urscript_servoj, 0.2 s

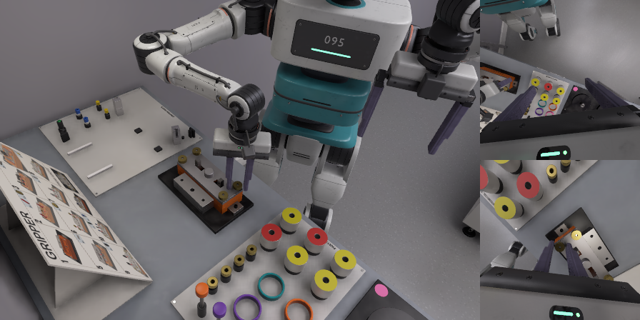R joints 81 38 -83 108 84 -93 -125, 428 -142 928, 0 0 -100, 25 -97 0, 31. L joints 135 37 -107 99 -54 96 -121, 407 167 1174, 0 0 -100, 0 100 0, 128. Torso joints 385. Base. Camera 1012 -13 1613, -69 -15 -71, -29 95 8
servoj([1.4128, 0.6625, -1.4530, 1.8842, 1.4592, -1.6264, -2.1847]) # right
rq_move(192) # right
servoj([2.3483, 0.6449, -1.8614, 1.7238, -0.9417, 1.6827, -2.1191]) # left
rq_move(0) # left
set_torso([0.385])
set_base([0.000, 0.000, 0.0000])

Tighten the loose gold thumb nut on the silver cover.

servoj([1.4263, 0.6676, -1.4666, 1.8933, 1.4619, -1.6141, -2.6239]) # right
